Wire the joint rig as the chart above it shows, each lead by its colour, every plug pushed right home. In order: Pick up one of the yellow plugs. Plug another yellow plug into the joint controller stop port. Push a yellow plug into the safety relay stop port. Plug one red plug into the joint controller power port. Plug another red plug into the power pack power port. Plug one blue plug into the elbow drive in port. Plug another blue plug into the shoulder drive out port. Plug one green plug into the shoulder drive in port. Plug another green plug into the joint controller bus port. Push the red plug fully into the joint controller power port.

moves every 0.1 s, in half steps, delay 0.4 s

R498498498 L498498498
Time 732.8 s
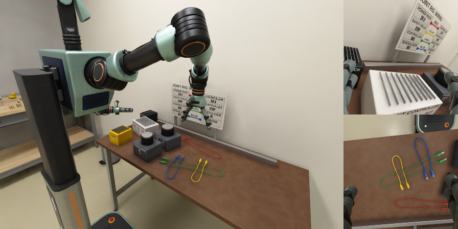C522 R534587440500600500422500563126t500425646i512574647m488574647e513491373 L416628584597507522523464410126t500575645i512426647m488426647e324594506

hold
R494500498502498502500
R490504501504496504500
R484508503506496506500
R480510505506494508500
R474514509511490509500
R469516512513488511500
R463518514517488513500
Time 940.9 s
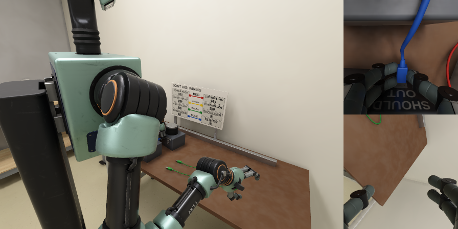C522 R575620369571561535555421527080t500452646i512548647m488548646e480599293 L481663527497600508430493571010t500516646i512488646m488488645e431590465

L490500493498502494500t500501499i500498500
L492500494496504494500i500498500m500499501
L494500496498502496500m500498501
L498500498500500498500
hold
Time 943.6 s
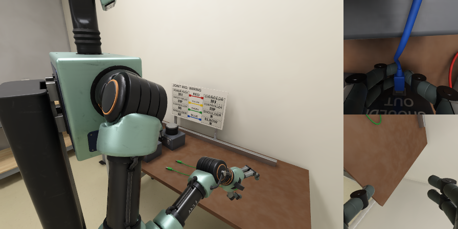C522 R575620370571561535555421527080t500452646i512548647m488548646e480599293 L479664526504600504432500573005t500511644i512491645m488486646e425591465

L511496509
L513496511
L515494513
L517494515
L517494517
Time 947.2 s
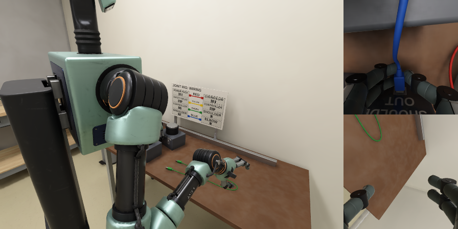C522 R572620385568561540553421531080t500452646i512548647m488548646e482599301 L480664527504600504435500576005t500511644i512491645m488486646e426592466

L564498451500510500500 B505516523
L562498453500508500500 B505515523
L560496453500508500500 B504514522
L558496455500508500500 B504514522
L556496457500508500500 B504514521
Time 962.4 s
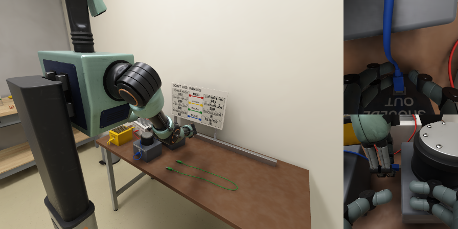C522 R501651514445557561574498568022t500480630i512519631m488519629e499587414 L479664528508599506440500580022t500520646i512481647m488482647e422589468

hold
L504500504500496502500
Rm500525510
hold
hold
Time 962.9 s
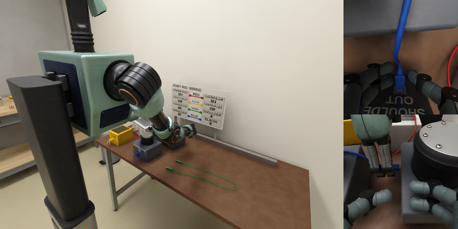C522 R501651514445557561574498568022t500480630i512519631m488518629e499587414 L479663526505600504434500575020t500519646i512482647m488482646e424588469

hold
L502504506
L504506508
L507508510498500500500
L504508508
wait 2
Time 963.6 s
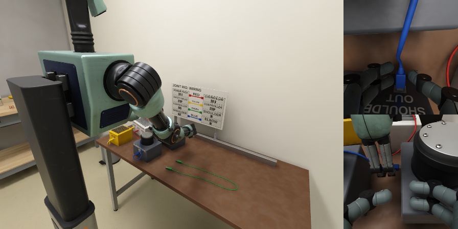C522 R501651514445557561574498568022t500480630i512519631m488518629e499587414 L479662527504600504432500574020t500519646i512482647m488482646e424588469

Rm500524511
hold
L504504506494500506500
L504504506489500513500
L504502506491500511500
hold
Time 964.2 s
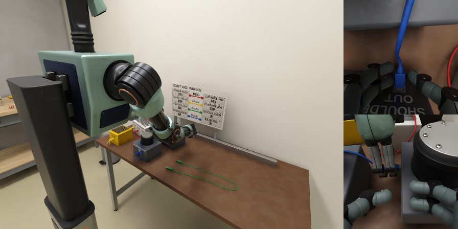C522 R501651514445557561574498568022t500480630i512519631m488518629e499587414 L480663527504600504432500573020t500519646i512482647m488482646e425587470

hold
hold
hold
Lt500497500i500503500m500503500
Lt500495500i500505500m500505500
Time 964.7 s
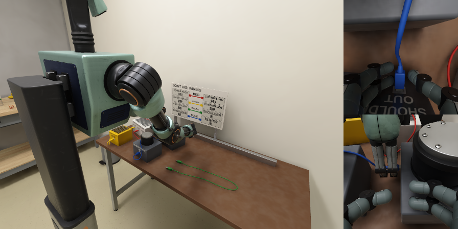C522 R501651514445557561574498568021t500480630i512519631m488518629e499587414 L480663527498600498432500574020t500519646i512482647m488482646e428580476

Lt500495500
Lt500495500i500505500m500502500
Lt500497500i500505500m500499500
Lt500500499i500505500
Lt500501500i500505500
Lt500489496i500507497m500509497
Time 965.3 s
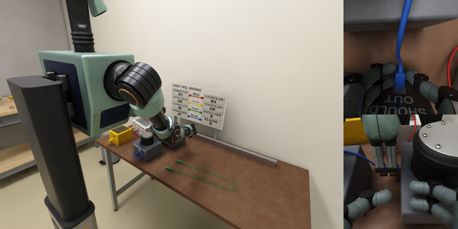C522 R501651514445557561574498568021t500480630i512519631m488518629e499587414 L480663527498600498432500574012t500515646i512486647m488485647e428581476

Lt500478490i500513493m500517493
Lt500477489i500515492m500517493
hold
Lm500517493
Lt500478489i500516493
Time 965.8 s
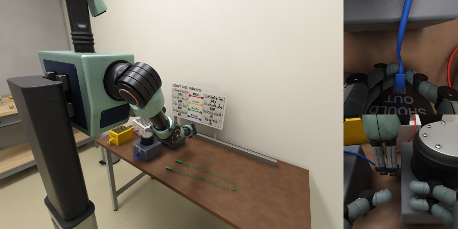C522 R501651514445557561574498568021t500480630i512519631m488518629e499587414 L480663527498600498432500574008t500514646i512490647m488486646e428581476

Lt500478488i500516492
Lt500477488i500517492m500518492
Rm500525511 Lt500477487m500519492
L502504502502500498500t500476487i500518491
L502504502506500494500
L502504502508500492500t500475486i500519491m500520491
L502506504508500492500
L506506506506500494500m500521491
L508504508504500496500t500472484i500521490m500522490
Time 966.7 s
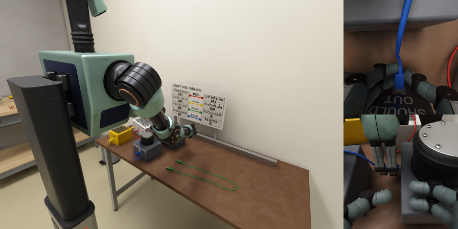C522 R501651514445557561574498568021t500480630i512519631m488518629e499587414 L480663527499600500432500574007t500512645i512490646m488486646e428582475

Rm500525510 L511502511
L513502515
Rm500524510 L515500517
L517500517502500498500
Rm500523510 L519500519
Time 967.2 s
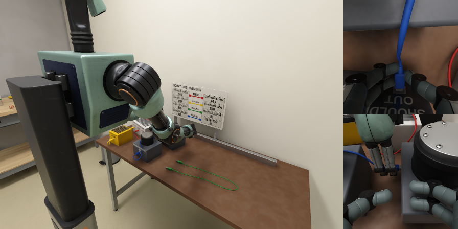C522 R501651514445557561574497568022t500480630i512519631m488519629e499587414 L480664527505600505432500573007t500512645i512490646m488486646e424587470

Rm500522510 L521498521
Rm500521510
hold
Rm500520511
hold
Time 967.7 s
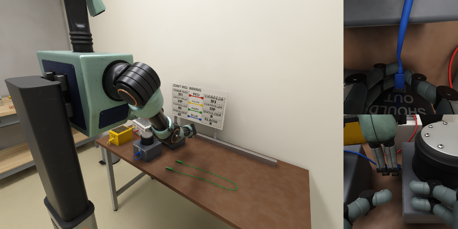C522 R501651513446557562574497568023t500480630i512519631m488520629e499587414 L480664528505600504432500574006t500512645i512490646m488486646e425586471

Rm500520511
Rm500520511
R500520496 L511500511
R498506496 L504502506
R498494498m500519509 L500502500
R498482502 L496502496
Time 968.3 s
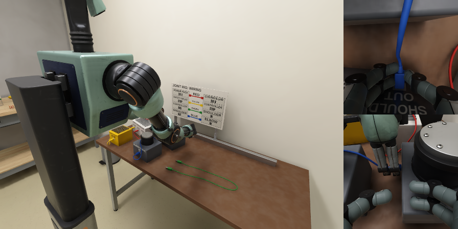C522 R501651514446557562574497568022t500480630i512519631m488519629e499587414 L481664528505600505432500574006t500512645i512490646m488486646e426585472

R498472502m500511504 L496500496
R496466498m500494497 L496500496
R496476494m500485493
Rm500484492
hold
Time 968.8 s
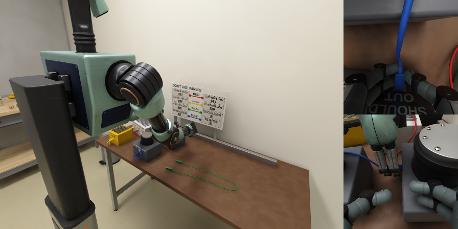C522 R502649513445558560574499568029t500480630i512519631m488534638e497590412 L481664528506600505432500574006t500512645i512490646m488486646e424588469

R500498498
L496500496
hold
hold
R498496496
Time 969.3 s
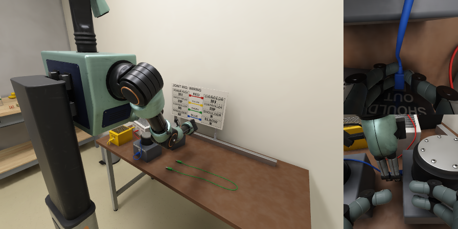C522 R501644513444557560573500568023t500480630i512519631m488521632e495591411 L481664528506600505432500574006t500512645i512490646m488486646e424588468

hold
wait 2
R515510483500502492500 L498502500t500475485i500519490m500521490
R536522468497506482500 L500504502t500486493i500509495m500512495
R556530451497508474500 L500502504t500502499i500497499m500500499
R567532440496510470500 Lt500508501i500492501m500495501
